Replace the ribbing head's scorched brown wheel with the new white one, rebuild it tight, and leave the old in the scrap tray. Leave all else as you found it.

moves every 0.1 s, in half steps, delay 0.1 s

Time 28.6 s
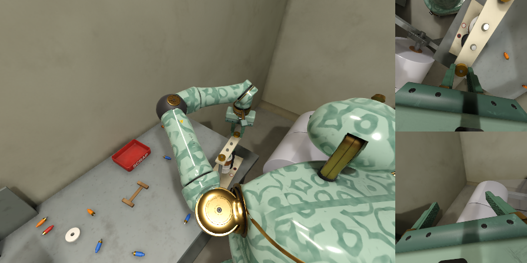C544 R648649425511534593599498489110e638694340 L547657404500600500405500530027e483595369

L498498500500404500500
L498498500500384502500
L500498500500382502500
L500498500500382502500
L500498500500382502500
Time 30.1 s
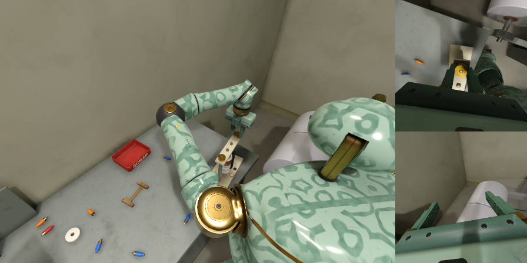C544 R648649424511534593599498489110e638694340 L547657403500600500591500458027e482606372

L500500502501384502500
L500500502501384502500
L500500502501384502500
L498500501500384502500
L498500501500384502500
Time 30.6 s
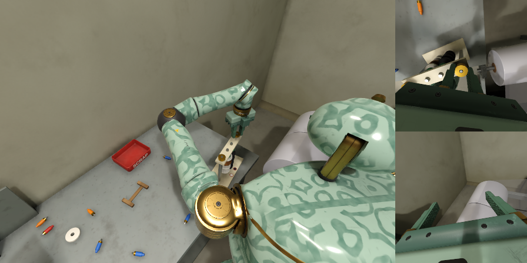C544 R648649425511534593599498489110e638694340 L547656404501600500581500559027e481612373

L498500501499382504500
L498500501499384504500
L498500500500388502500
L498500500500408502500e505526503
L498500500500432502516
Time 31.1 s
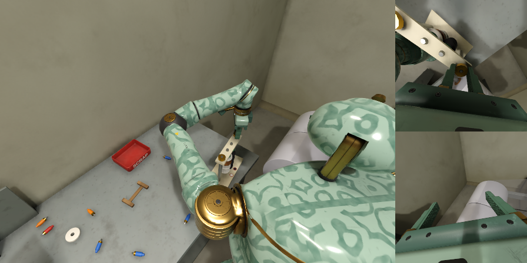C544 R648649425511534593599498489110e638694340 L547656404500600500491500600027e483618373

L498500500500462500500
L498500500498486500500
hold
L500500498500510500500
L500500498500550500500
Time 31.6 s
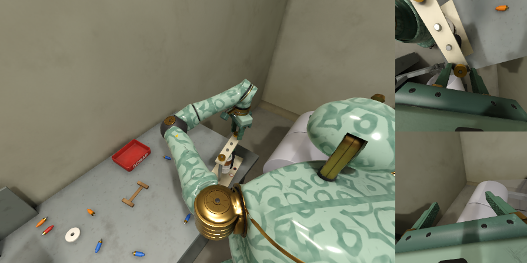C544 R648649425511534593599498489110e638694340 L546656404500600499467501594043e483619374

L500498498500592500500
L500496498500612500500
L500498498500616498500
L500498500500616498500
L500498500500618498500
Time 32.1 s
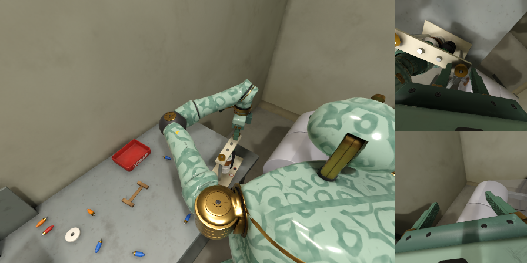C544 R648649425511534593599498489110e638694340 L547656404500600500542500591043e482614373

L500498500500618500500
L500498498500618500500
L500498500500618498500
L500498500500618498500
L500500500500616498500e500488498
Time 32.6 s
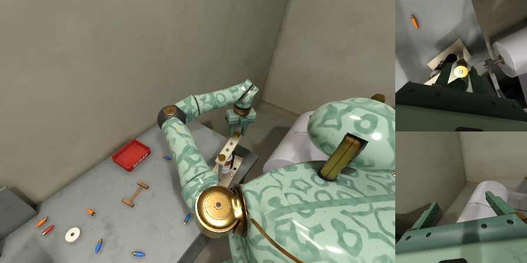C544 R648649425511534593599498489110e638694340 L547656404500600500600500495043e482605372

L500498498500616500500
L499500498500616500500
L500498500500618498500
L500498500499618498500
L500498500500616500500
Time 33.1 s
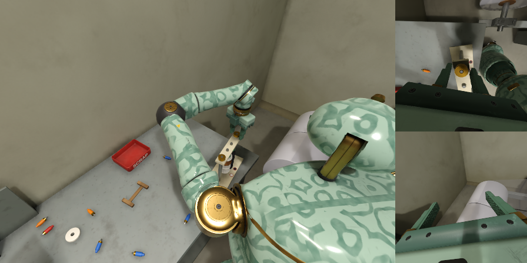C544 R648649425511534593599498489110e638694340 L547657404500600500543500410043e482601371

L500498498500618500500
L500498498500618500500
L500498500500616498500
L500500500500616498500
L500498498500616500500
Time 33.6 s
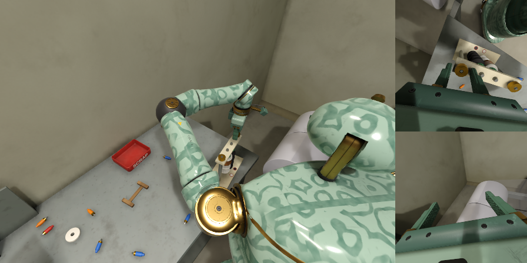C544 R648649425511534593599498489110e638694340 L547656404500600500450500413043e482598370

L500498498500618500500
L500498498500618500500
L500498500500612500500
L500500500500588500500
L500500500500558500460
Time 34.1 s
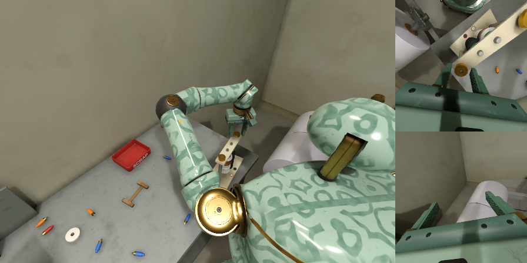C544 R648649425511534593599498489110e638694340 L547656404500600500400500502043e483595369

L499498498500530500460
L499498498500510500472
hold
hold
hold
L498498500500452500500
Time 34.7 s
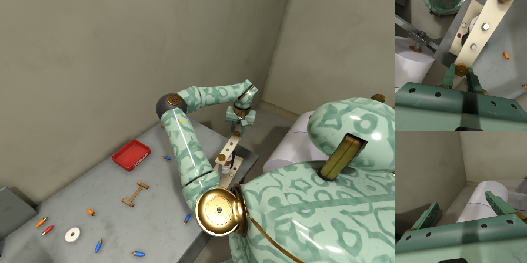C544 R648649425511534593599498489110e638694340 L547657404500600500405500530027e483594369

L498498500500404500500
L499498498500384500500
L499498498500384500500e499518506
L500498498500384500500
L500498498500384500500
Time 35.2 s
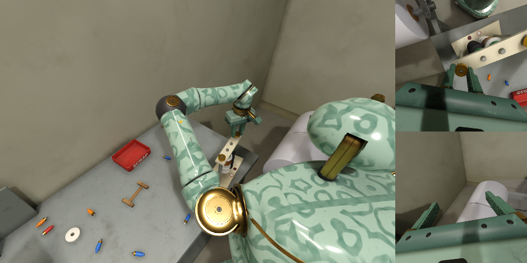C544 R648649425511534593599498489110e638694340 L547656404500600500411501455027e482596370

L500498498500384502500
L500498500500384502500
L500498500500382500500
L502498500500382500500
L502498500500384500500
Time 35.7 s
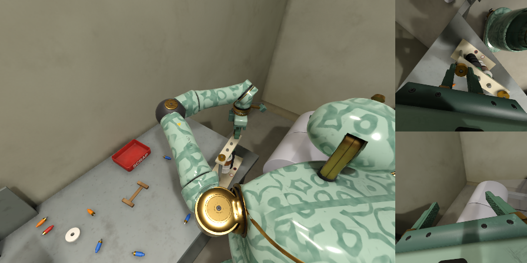C544 R648649425511534593599498489110e638694340 L546656404500600500507500400027e482600370

L502498500500384500500
L501498502500384500500
L501498502500382500500
L500498502500382500500
L500498502500384502500e499522504
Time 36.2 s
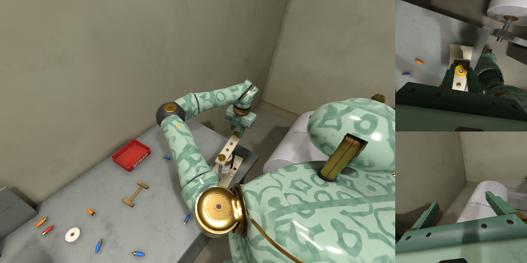C544 R648649424511534593599498489110e638694340 L547656403500600500591500458027e481605371

L500498502501384502500
L500498502501384502500
L500498502501382502500
L500498502500382502500
L498500501500384502500
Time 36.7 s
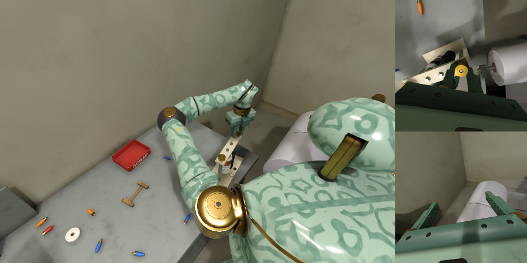C544 R648649425511534593599498489110e638694340 L547656403500600500580500559027e482611372

L498500501500384502500
L498500501500384502500e505528505
L498500501500388502500
L498500500500406502500
L496500499500432502516
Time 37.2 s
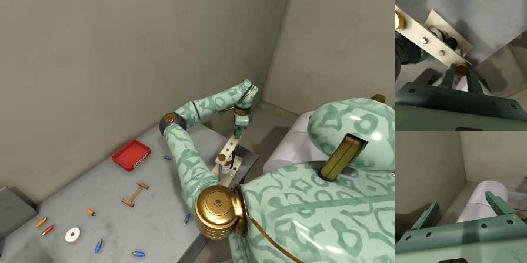C544 R648649425511534593599498489110e638694340 L547656404501600500499500600027e482616373

L496500499500462502500
hold
hold
L500498498500510500500
L500498498498548500500
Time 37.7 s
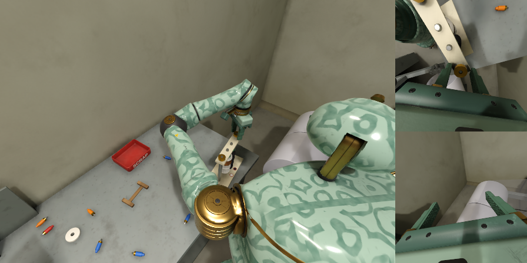C544 R648649425511534593599498489110e638694340 L547656404500600500468500595043e482618374

L500500500498590500500
L500500500500612498500
L500498500500618498500
L500498498500618500500
L500498498500618500500
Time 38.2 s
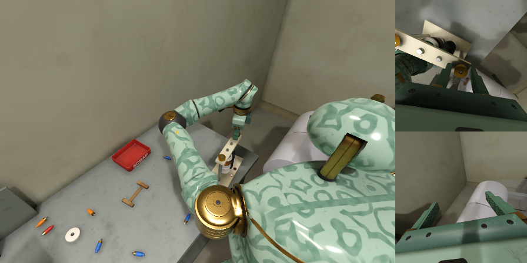C544 R648649425511534593599498489110e638694340 L546656404500600500542500591043e482613373

L500498498500618498500
L500498500500618498500e497484495
L500498500500616498500
L500498498500618500500
L500498498500616500500
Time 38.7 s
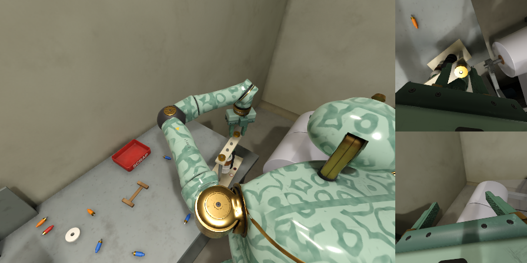C544 R648649425511534593599498489110e638693339 L547656404500600500600500495043e482606372

L500498500500618498500
L500498500499616498500
L498498500500618500500
L500500498500618500500
L500498498500616498500
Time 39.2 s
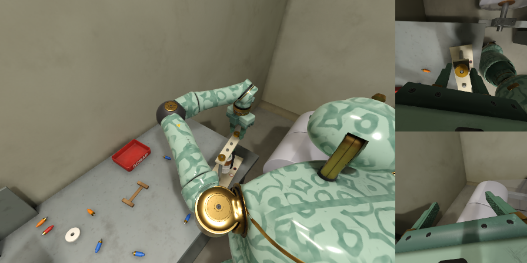C544 R648649425511534593599498489110e638693339 L546656404500600500543501410043e482600371

L500498500500616498500
L500498500500618500500
L500498498500618500500
L500498500500616500500
L500498500500616500500
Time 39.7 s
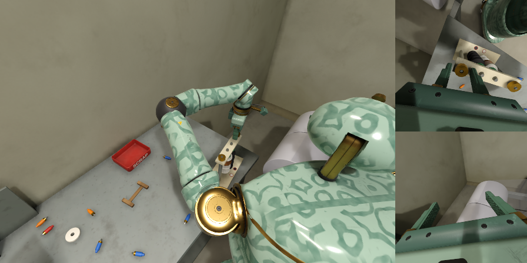C544 R648649425511534593599498489110e638693339 L547656404500600501441501419043e482596370

L500500498498618500500e502498500
L500498498498618500500
L498498500500612500500
L500498500500588498500
L500500498500560500460
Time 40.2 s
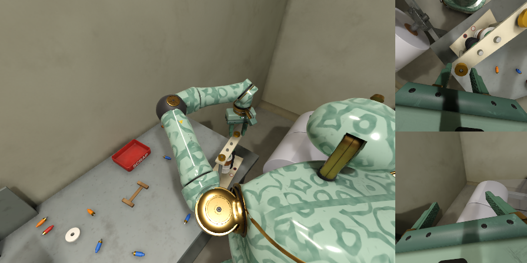C544 R648649425511534593599498489110e638694340 L547656404500600500400500510043e483595369

L500500500500530500460
L498498500500510500472
hold
hold
hold
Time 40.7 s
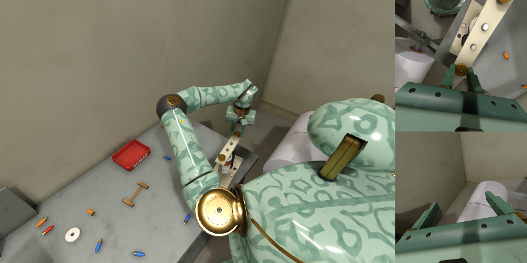C544 R648649425511534593599498489110e638694340 L547656404500600500405500530027e483595369

L498498500500450500500
L498498500500402500500
L498498500500382500500
L500498500500380502500
L500498500500378502500
